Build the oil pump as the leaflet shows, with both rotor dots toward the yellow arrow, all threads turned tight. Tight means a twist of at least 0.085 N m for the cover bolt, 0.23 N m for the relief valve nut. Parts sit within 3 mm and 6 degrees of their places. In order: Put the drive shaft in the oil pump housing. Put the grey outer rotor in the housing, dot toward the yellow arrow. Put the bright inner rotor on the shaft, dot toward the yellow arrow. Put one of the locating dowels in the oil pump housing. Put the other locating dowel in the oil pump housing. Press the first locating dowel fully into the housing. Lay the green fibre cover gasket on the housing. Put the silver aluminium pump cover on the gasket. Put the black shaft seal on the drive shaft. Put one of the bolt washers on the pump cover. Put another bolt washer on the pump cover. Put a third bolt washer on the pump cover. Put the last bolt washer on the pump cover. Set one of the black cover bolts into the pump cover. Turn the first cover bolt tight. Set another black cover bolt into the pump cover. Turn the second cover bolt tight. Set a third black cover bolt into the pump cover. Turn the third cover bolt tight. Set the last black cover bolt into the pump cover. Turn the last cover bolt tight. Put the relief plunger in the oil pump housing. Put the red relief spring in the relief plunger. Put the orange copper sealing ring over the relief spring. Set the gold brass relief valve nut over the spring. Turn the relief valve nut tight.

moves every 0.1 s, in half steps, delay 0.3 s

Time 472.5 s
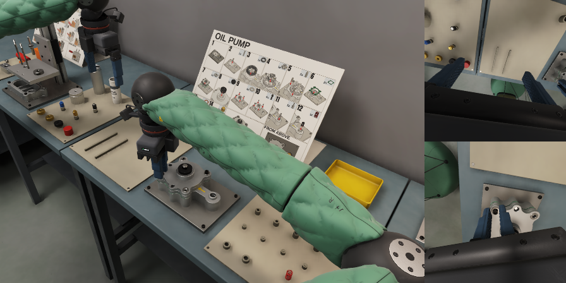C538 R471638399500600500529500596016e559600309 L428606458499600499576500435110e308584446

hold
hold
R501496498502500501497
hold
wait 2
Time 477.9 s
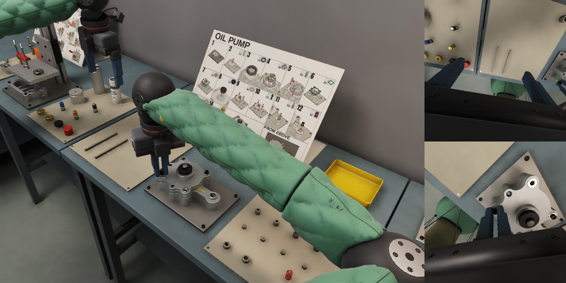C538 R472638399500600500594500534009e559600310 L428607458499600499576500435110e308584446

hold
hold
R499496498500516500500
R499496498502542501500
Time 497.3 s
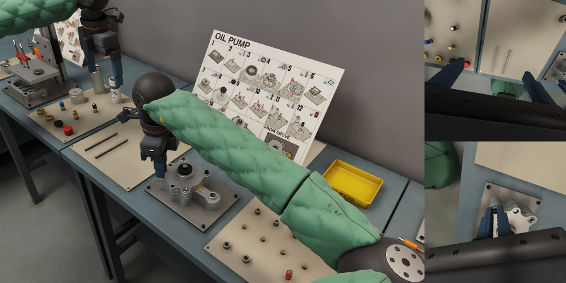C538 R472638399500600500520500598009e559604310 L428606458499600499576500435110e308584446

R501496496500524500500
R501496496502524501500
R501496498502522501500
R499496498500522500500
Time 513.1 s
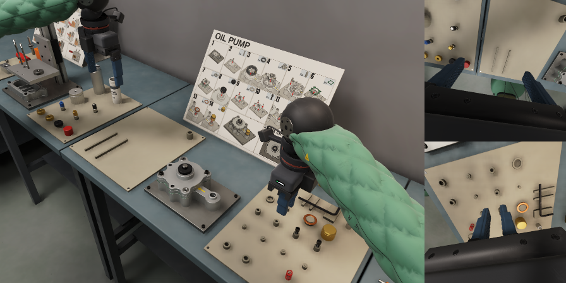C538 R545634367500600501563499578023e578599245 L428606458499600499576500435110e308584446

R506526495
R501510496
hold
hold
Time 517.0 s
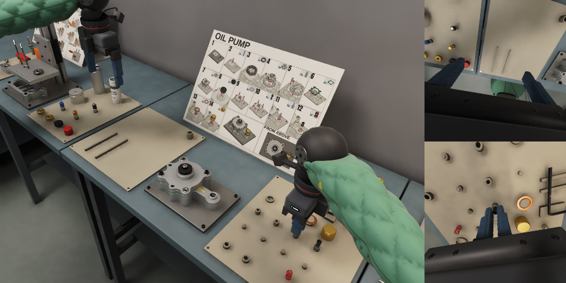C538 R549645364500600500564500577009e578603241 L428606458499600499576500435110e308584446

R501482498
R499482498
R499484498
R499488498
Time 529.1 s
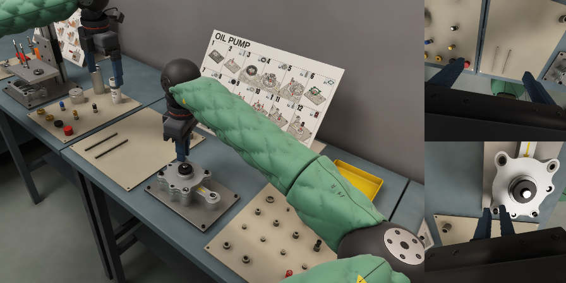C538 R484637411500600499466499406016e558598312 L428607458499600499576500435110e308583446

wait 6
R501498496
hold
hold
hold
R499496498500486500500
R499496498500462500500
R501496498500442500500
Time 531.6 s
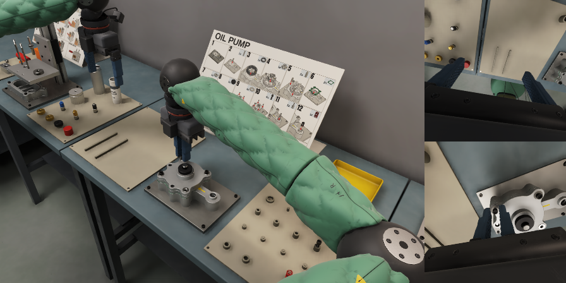C538 R485637412501600499577499437016e558598312 L428606458499600499576500435110e308583446

R501498498500436500500
R501496498500436500500
R501496498500436500500
R501496498500436500500
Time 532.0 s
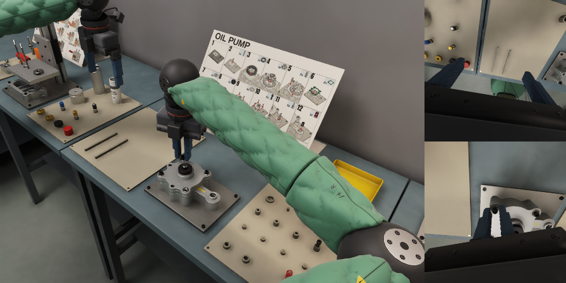C538 R485637412501600500598499478016e558598312 L428606458499600499576500435110e308583446

R501498498499436502500
R501498496499434502500
R499496496500436500500
R499496498502436501500
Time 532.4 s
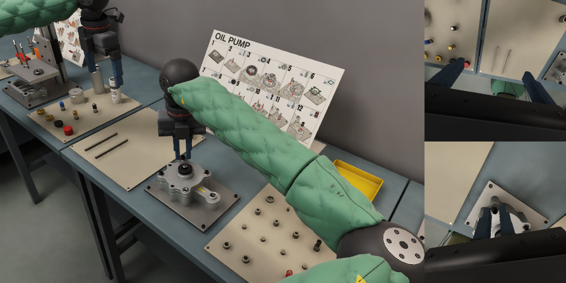C538 R485637413501600500597499524016e558598312 L428606458499600499576500435110e308583446

R498496499502434501500
R501498498500434500500
R501496498500434500500
R501498498500436500500
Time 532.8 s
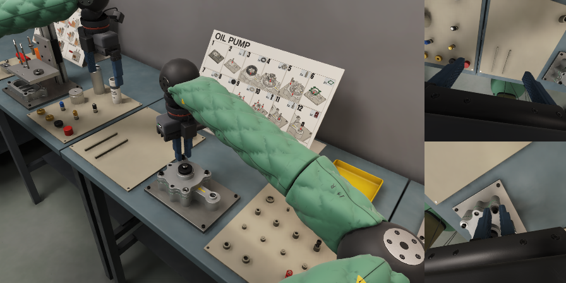C538 R484637413500600500577500564016e558599312 L428606458499600499576500435110e308583446

R499498496500450500500
R499498496500474500500
hold
R501496498
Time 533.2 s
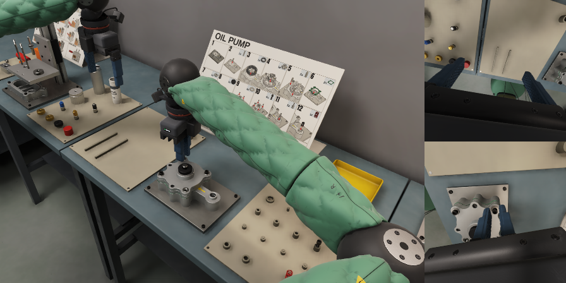C538 R484637414500600500539500592016e558598312 L428606458499600499576500435110e308583446

hold
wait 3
R501496498500500500497
R501496498500500500497
R501498498500500500497
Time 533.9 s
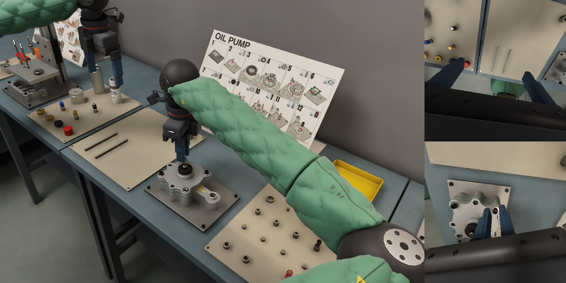C538 R484637413500600500534500594016e558598312 L428606458499600499576500435110e308583446

hold
R499498498500500500497
hold
hold
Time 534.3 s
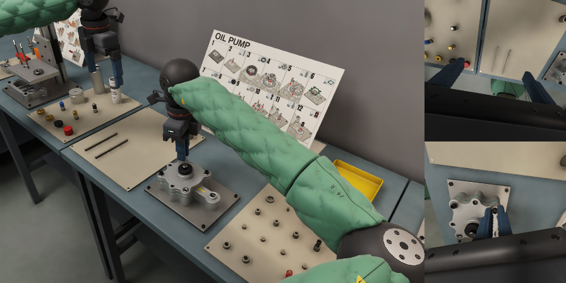C538 R484637413500600500534500594010e558598312 L428606458499600499576500435110e308583446

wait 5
R501496498
hold
R501496498502500501500
hold
hold
hold
hold
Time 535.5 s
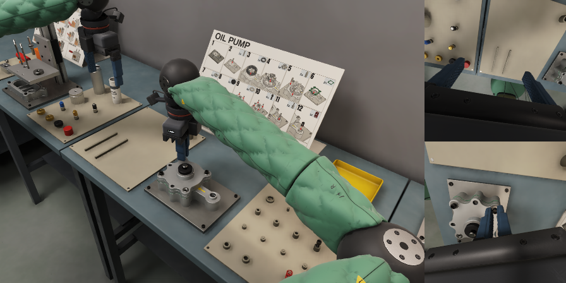C538 R484637413500600500534500594009e558598312 L428606458499600499576500435110e308583446

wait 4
R501496498500518500500
R501496496500550500500
R499496496500574500500
R499496498500582500500
R499496498500582500500
R499496498501582498500
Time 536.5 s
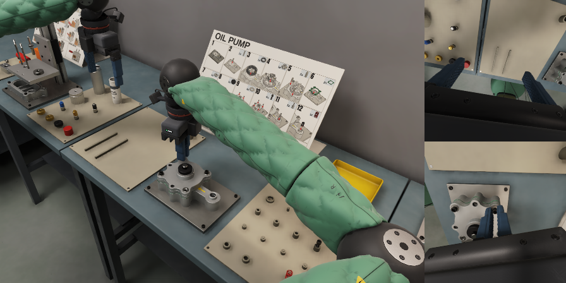C538 R484637413500600500554500584009e558599312 L428607458499600499576500435110e308583446

R501496498501584498500
R501496498500586500500
R501496498500584500500
R501496498500584500500
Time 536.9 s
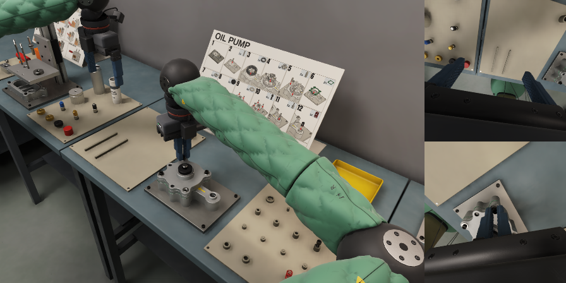C538 R485637413501600500592499540009e558599312 L428606458499600499576500435110e308583446

R499496498500582500500
R499496498502584499500
R501496498501584498500
R501496498500582500500
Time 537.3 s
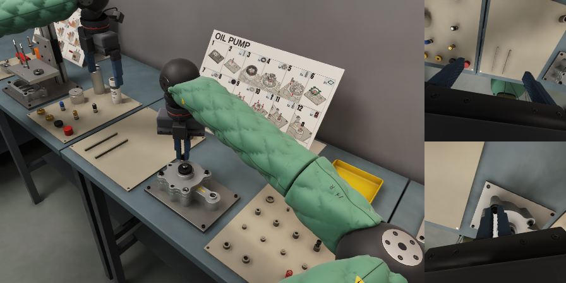C538 R485637413500600499598500481009e558599312 L428606458499600499576500435110e308583446

R501496498500582500500
R501496498500584500500
R501496498500586500500
R501496498501584498500
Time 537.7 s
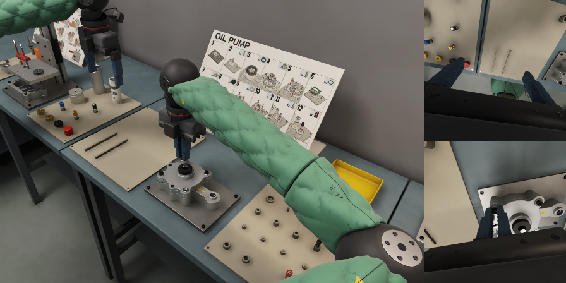C538 R485637412500600499571499429009e558600312 L428606458499600499576500435110e308583446

R501496498501584498500
R501496498500584500500
R501496498500584500500
R501496498500566500500
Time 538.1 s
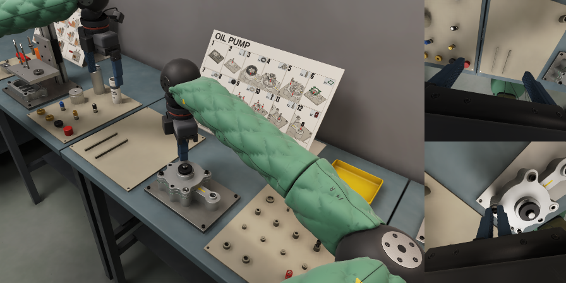C538 R484637412500600499518499402009e558600312 L428606458499600499576500435110e308583446

R501496496501534498500
hold
R499496496500500500500
hold
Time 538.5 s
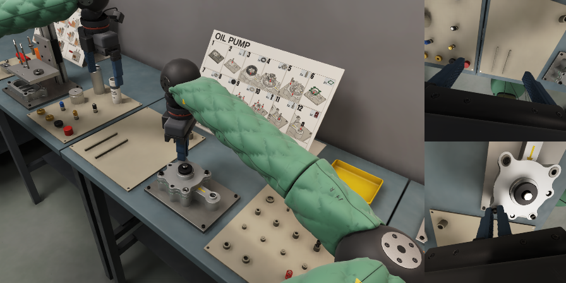C538 R484637411500600499467499405009e558600312 L428606458499600499576500435110e308583446

R501496496500500500507
hold
hold
hold
hold
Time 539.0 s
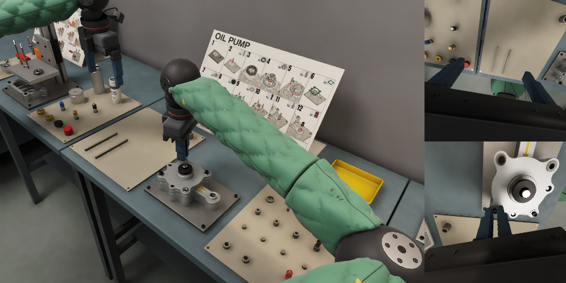C538 R484637411500600499466499406016e558600312 L428606458499600499576500435110e308583446

hold
R499498498
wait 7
R501498498500486500500
R501498498500462500500
R501496498500442500500
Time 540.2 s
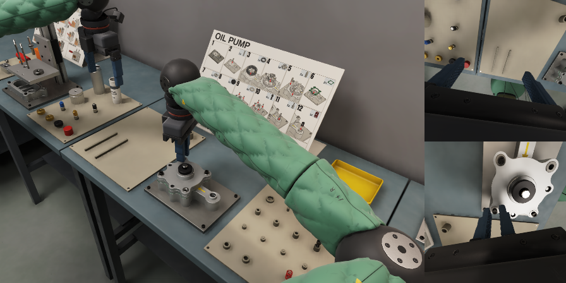C538 R484637411500600499466499406016e558600312 L428606458499600499576500435110e308583446

R501496498502436501500
R499496498502434501500
R499498498500436500500
R501496498500436500500
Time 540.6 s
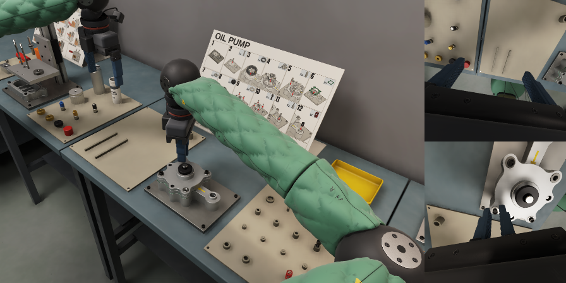C538 R484637411500600499495499400016e558600312 L428606458499600499576500435110e308583446

R501496498500436500500
R501496496500434500500
R499498496500436500500
R501498498502436501500
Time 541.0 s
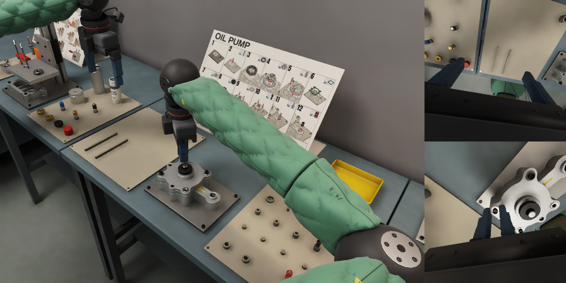C538 R485637412500600499540499408016e558600312 L428606458499600499576500435110e308583446

R501496498502436501500
R501496498500436500500
R501496498500436500500
R499498498500434500500
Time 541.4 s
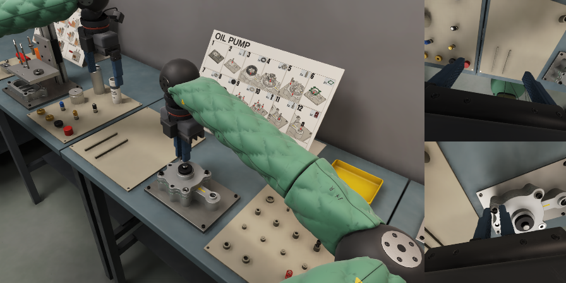C538 R485637412501600500577499436016e558600312 L428606458499600499576500435110e308583446

R499498498500436500500
R501496498500436500500
R501496498500434500500
R501496498502434501500
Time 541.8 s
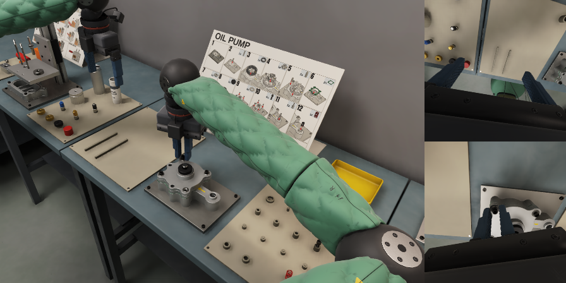C538 R485637413501600500597499477016e558600312 L428606458499600499576500435110e308583446

R501498498501434502500
R501498498499436502500
R501498496500436500500
R499496496500436500500
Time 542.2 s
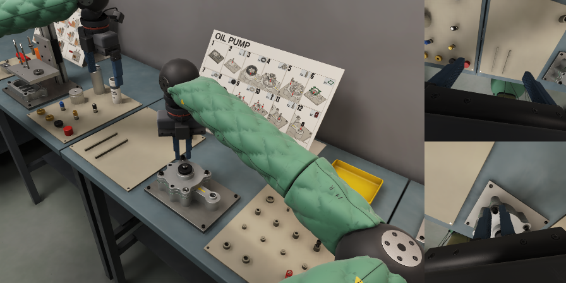C538 R485637413501600501597499524016e558600312 L428606458499600499576500435110e308583446

R501496496500434500500
R501496498500434500500
R501498498500436500500
R499496498500436500500
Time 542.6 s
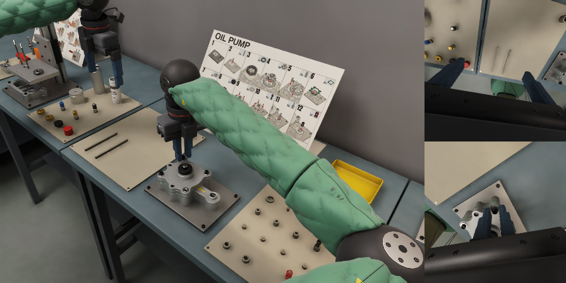C538 R484637413500600500576500565016e558600312 L428606458499600499576500435110e308583446

R499496498500450500500
R499496498502472501500
hold
R501498496500500500500
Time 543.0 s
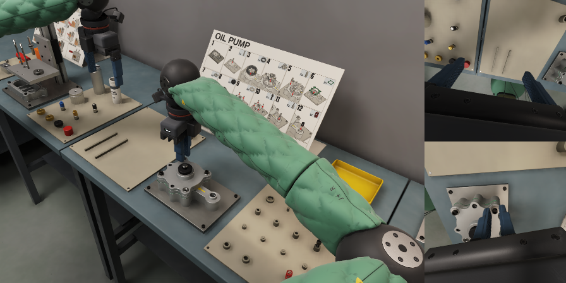C538 R484637413500600500540500592016e558599312 L428606458499600499576500435110e308583446

hold
hold
hold
hold
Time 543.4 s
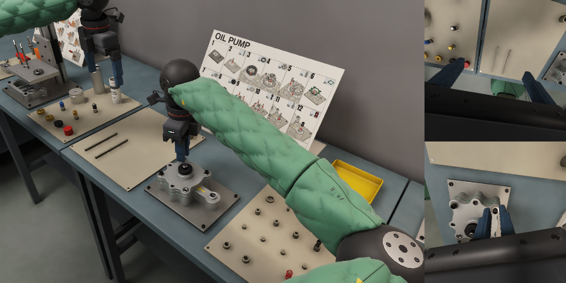C538 R484637413500600500534500594016e558600312 L428606458499600499576500435110e308583446

R501496498500500500497
R501496498500500500497
R501496498500500500497
hold
R501498498502500501497
hold
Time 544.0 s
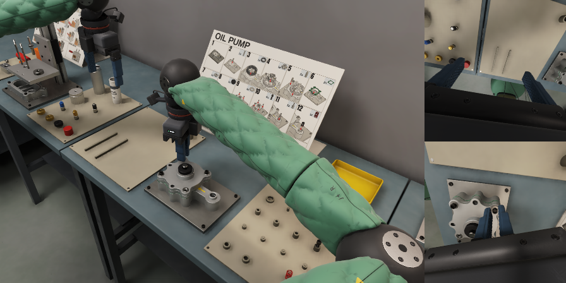C538 R484637413500600500534500594010e558600312 L428606458499600499576500435110e308583446

hold
hold
hold
hold
R499498498
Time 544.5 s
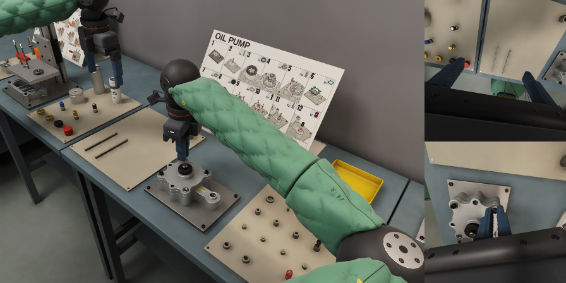C538 R484637413500600500534500594009e558600312 L428607458499600499576500435110e308583446

hold
R499496498500500500500
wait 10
R501496496500518500500
R501498496500550500500
R501498496500574500500
R499498498500584500500
R499498498500584500500
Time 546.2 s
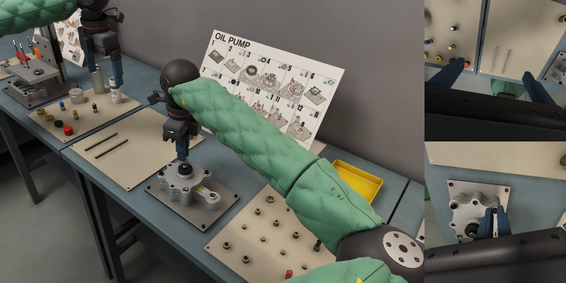C538 R484637413500600500542500591009e558600312 L428606458499600499576500435110e308583446

R499498498500584500500
R501496498500582500500
R501496498500582500500
R501496498500584500500
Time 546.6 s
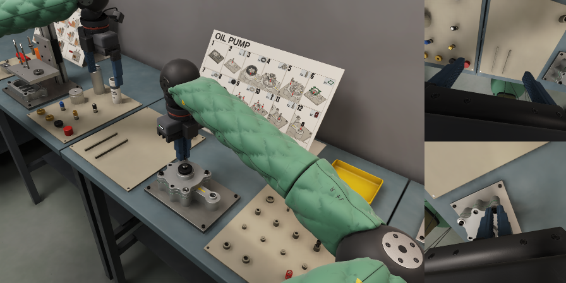C538 R485637413500600500585500552009e558600312 L428606458499600499576500435110e308583446

R501496498501584498500
R501496498501584498500
R501496498500584500500
R501496498500584500500
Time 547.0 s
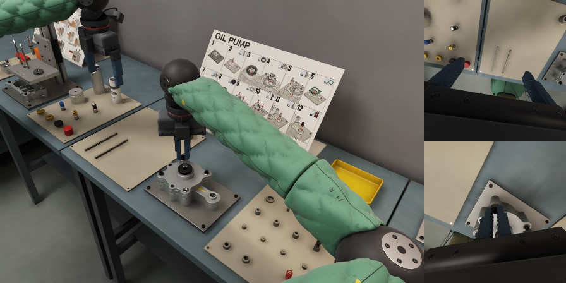C538 R485637413500600500600500496009e558601312 L428606458499600499576500435110e308583446

R499496498501584498500
R499496498501584498500
R501496498500584500500
R501496496500582500500
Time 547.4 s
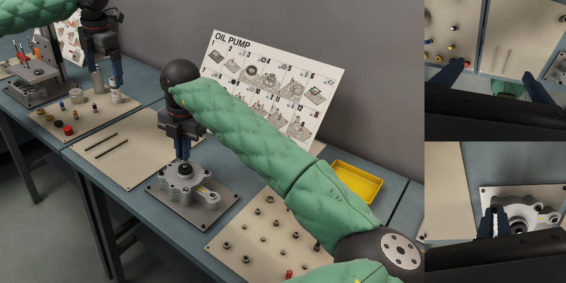C538 R485637412500600499580499440009e558601312 L428606458499600499576500435110e308583446

R501496496500584500500
R501496498501584498500
R499496498501586498500
R499496498500584500500
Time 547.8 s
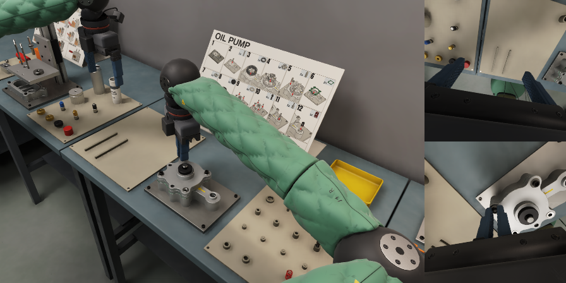C538 R484637412500600499533499406009e558602312 L428606458499600499576500435110e308583446

R499496498500566500500
R501496496500532500500
hold
hold
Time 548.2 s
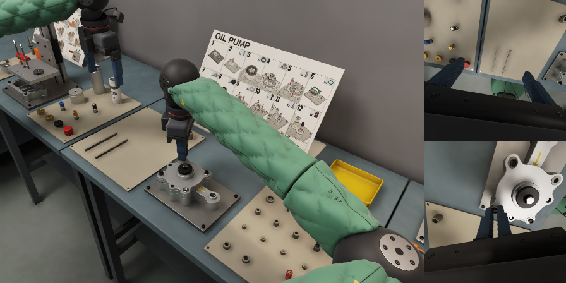C538 R484637411500600499474499403009e557602312 L428606458499600499576500435110e308583446

R499496496500500500500
hold
hold
R501496498500500500508
hold
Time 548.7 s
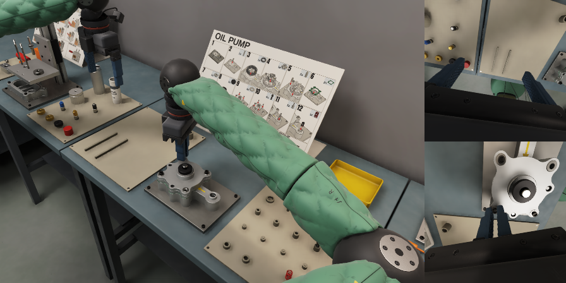C538 R484637411500600499466499406009e557602312 L428607458499600499576500435110e308583446

hold
hold
hold
hold
R499498496
